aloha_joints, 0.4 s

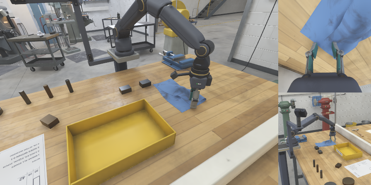R joints -1 59 17 68 -18 55 -29, 647 99 17, 0 0 -100, -76 65 0, 44. Camera 959 -302 386, -75 35 -56, 45 89 -5
[-0.023, 1.036, 0.299, 1.181, -0.313, 0.968, -0.504, 0.46]

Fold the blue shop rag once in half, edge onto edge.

[-0.027, 1.029, 0.298, 1.198, -0.314, 0.958, -0.497, 0.36]
